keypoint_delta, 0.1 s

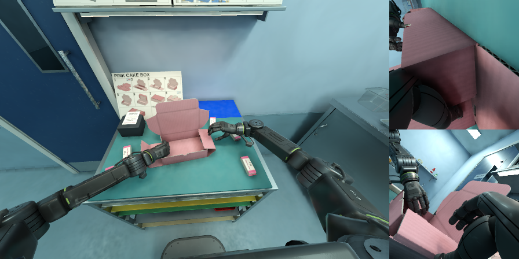R 92 492 429, -73 68 4, -68 -73 3, 44, tips 13 9 105, 18 65 105, 3 66 105, -11 67 102, -23 69 92. L -163 553 402, -19 53 82, -98 -2 -21, 0, tips 9 -34 103, 17 -44 105, 5 -43 106, -11 -43 101, -23 -42 91. Base. Head -5 46. Camera 1451, 0 72 69, 100 0 0

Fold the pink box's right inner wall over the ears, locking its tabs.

R499511502496496500502503500t500504500i500499500m500498500r500497500l500497500 L498510501499494504499494504t509463476i499519489m499512493r501503499l500500500 B500500500 E499500
